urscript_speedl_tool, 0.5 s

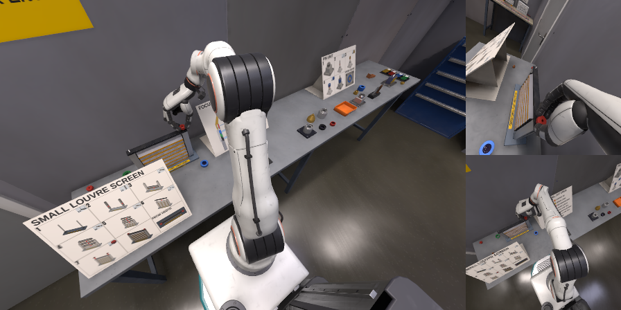R -238 540 599, 0 100 -1, -99 0 -13, 17, tips 22 49 176, 33 84 178, 9 90 177, -14 61 79, -31 60 72. Base. Head -34 52. Camera 778, 0 79 62, 100 0 0

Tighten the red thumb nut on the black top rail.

speedl(in_tool([0.001, 0.003, 0.001, 0.02, 0.00, 1.05]), a=5)
rq_move(250)
set_thumb([0.000, 0.000, 0.000])
set_index([0.000, 0.000, 0.000])
set_middle([0.000, 0.000, 0.000])
set_ring([0.000, 0.000, 0.000])
set_little([0.000, 0.000, 0.000])
set_base([0.000, 0.000, 0.000])
set_head([0.00, 0.00])
